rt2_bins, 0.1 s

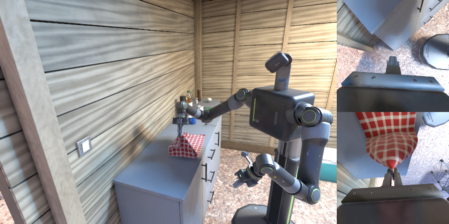R 550 -354 214, 25 33 -91, -74 67 4, 7. L 497 175 160, 25 -50 -83, -96 1 -29, 0. Camera 1047 769 830, -33 -88 -34, -93 37 -6

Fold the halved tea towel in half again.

0 118 116 135 130 127 128 238 128 128 128 128 128 128 255
